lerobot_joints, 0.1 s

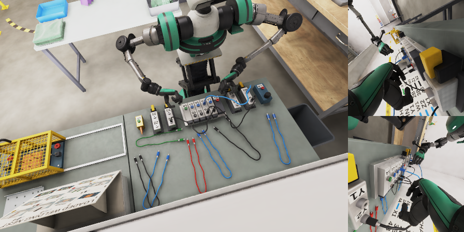R joints -53 53 39 133 -59 42 37, 365 -256 142, 86 23 -46, -26 97 0, 11, tips 18 29 106, 17 65 107, 7 43 74, -10 40 66, -21 39 59. L joints 68 72 -118 139 -69 -32 37, 355 68 104, 95 -21 -24, 22 98 0, 11, tips 18 -28 106, 18 -66 108, 7 -43 74, -10 -40 66, -21 -39 60. Torso joints 284. Base. Camera 858 -326 992, -46 3 -89, 25 96 -9
{"right_j1.pos": -52.8, "right_j2.pos": 53.3, "right_j3.pos": 38.8, "right_j4.pos": 133.2, "right_j5.pos": -58.5, "right_j6.pos": 42.1, "right_j7.pos": 36.9, "right_grip.pos": 11, "right_thumb_x.pos": 17.8, "right_thumb_y.pos": 28.9, "right_thumb_z.pos": 106.3, "right_index_x.pos": 17.5, "right_index_y.pos": 65.4, "right_index_z.pos": 107.3, "right_middle_x.pos": 6.5, "right_middle_y.pos": 43.5, "right_middle_z.pos": 74.1, "right_ring_x.pos": -9.9, "right_ring_y.pos": 40.3, "right_ring_z.pos": 65.9, "right_little_x.pos": -21.1, "right_little_y.pos": 38.7, "right_little_z.pos": 59.5, "left_j1.pos": 68.3, "left_j2.pos": 72.1, "left_j3.pos": -117.7, "left_j4.pos": 139.1, "left_j5.pos": -68.6, "left_j6.pos": -31.6, "left_j7.pos": 37.3, "left_grip.pos": 12, "left_thumb_x.pos": 17.9, "left_thumb_y.pos": -28.3, "left_thumb_z.pos": 106.4, "left_index_x.pos": 17.5, "left_index_y.pos": -65.5, "left_index_z.pos": 107.6, "left_middle_x.pos": 6.6, "left_middle_y.pos": -43.3, "left_middle_z.pos": 74.3, "left_ring_x.pos": -10.0, "left_ring_y.pos": -39.8, "left_ring_z.pos": 66.2, "left_little_x.pos": -21.2, "left_little_y.pos": -38.7, "left_little_z.pos": 59.8, "t1.pos": 284.5, "forward.pos": 0.0, "left.pos": 0.0, "turn_left.pos": 0.0}

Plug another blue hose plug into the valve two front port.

{"right_j1.pos": -54.7, "right_j2.pos": 52.0, "right_j3.pos": 39.2, "right_j4.pos": 135.8, "right_j5.pos": -60.1, "right_j6.pos": 41.1, "right_j7.pos": 37.6, "right_grip.pos": 11, "right_thumb_x.pos": 17.5, "right_thumb_y.pos": 28.1, "right_thumb_z.pos": 106.3, "right_index_x.pos": 17.4, "right_index_y.pos": 65.5, "right_index_z.pos": 107.1, "right_middle_x.pos": 6.5, "right_middle_y.pos": 43.5, "right_middle_z.pos": 73.8, "right_ring_x.pos": -9.9, "right_ring_y.pos": 40.3, "right_ring_z.pos": 65.4, "right_little_x.pos": -20.5, "right_little_y.pos": 38.8, "right_little_z.pos": 58.8, "left_j1.pos": 68.3, "left_j2.pos": 72.2, "left_j3.pos": -117.7, "left_j4.pos": 139.1, "left_j5.pos": -68.7, "left_j6.pos": -31.6, "left_j7.pos": 37.4, "left_grip.pos": 12, "left_thumb_x.pos": 17.9, "left_thumb_y.pos": -28.3, "left_thumb_z.pos": 106.4, "left_index_x.pos": 18.0, "left_index_y.pos": -65.8, "left_index_z.pos": 107.5, "left_middle_x.pos": 6.6, "left_middle_y.pos": -43.4, "left_middle_z.pos": 74.4, "left_ring_x.pos": -10.0, "left_ring_y.pos": -40.3, "left_ring_z.pos": 65.9, "left_little_x.pos": -21.0, "left_little_y.pos": -38.8, "left_little_z.pos": 59.9, "t1.pos": 284.5, "forward.pos": 7.6, "left.pos": -7.2, "turn_left.pos": -0.1}
